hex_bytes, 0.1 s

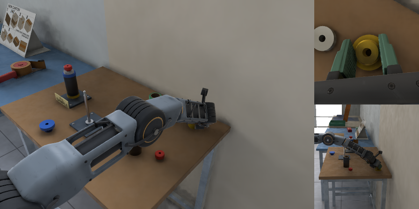R 181 627 812, 0 69 73, 100 0 0, 36. Base. Camera 662, 2 57 82, 100 -3 0

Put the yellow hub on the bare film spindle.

7F97FD809800800800B8C800800800
